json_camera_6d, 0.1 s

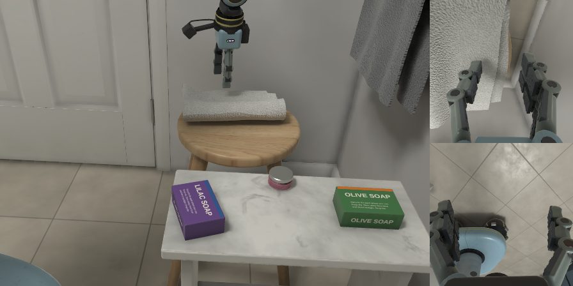R -272 381 -7, -4 83 56, -73 36 -58, 104. L 24 -164 1038, -5 73 68, -14 -68 72, 50. Camera 955, 4 -83 -56
{"right": {"position": [-0.272, 0.381, -0.007], "rotation": [0.680, 0.435, -0.590, -0.732, 0.359, -0.579], "gripper": 0.104}, "left": {"position": [0.024, -0.164, 1.038], "rotation": [-0.989, 0.053, -0.136, -0.136, -0.679, 0.721], "gripper": 0.050}}

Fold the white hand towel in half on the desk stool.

{"right": {"position": [-0.272, 0.381, -0.007], "rotation": [0.680, 0.435, -0.591, -0.732, 0.358, -0.579], "gripper": 0.104}, "left": {"position": [0.033, -0.173, 1.014], "rotation": [-0.995, 0.028, -0.101, -0.094, -0.668, 0.738], "gripper": 0.050}}
